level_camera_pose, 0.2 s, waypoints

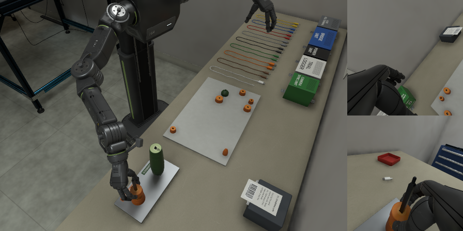R -126 744 338, 42 90 -10, -22 0 -97, 34, tips 12 14 104, 20 61 105, 4 61 105, -8 36 47, -18 35 43. L 328 457 882, 0 100 0, -71 0 70, 81, tips 13 10 103, 18 -89 104, 3 -90 105, -11 -90 102, -24 -88 86. Base. Camera 828, 0 75 67, 100 0 0
R468686334542590490478500403034t500500500i500500500m500500500r500500500l500500500 L582614471500600500429500570081t500500500i500500500m500500500r500500500l500500500 B500500500

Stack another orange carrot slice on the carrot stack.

R468690334542590490478500403019t501514497i498493498m500492498
